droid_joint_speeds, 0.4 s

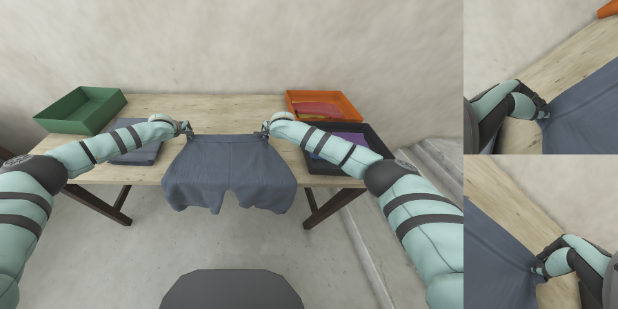R joints 69 40 -59 77 52 -67 80, 681 -143 835, 14 7 -99, 99 -4 14, 0, tips 13 32 105, 17 42 105, 2 38 105. L joints 72 51 -69 78 57 -47 80, 682 182 835, 15 -23 -96, -99 -5 -15, 0, tips 12 -33 106, 18 -43 106, 3 -43 106. Torso joints 201. Base. Head 0 40. Camera 169 0 1320, 64 0 -77, 0 -100 0

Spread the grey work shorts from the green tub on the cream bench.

[0.01, -0.01, 0.00, -0.04, 0.00, 0.02, -0.03, 1.00, 0.000, 0.000, 0.000, 0.000, 0.000, 0.000, 0.000, 0.000, 0.000, 0.01, 0.00, 0.00, -0.03, 0.04, 0.03, -0.05, 1.00, 0.000, 0.000, 0.000, 0.000, 0.000, 0.000, 0.000, 0.000, 0.000, 0.000, 0.000, 0.000, 0.000, 0.00, 0.00]
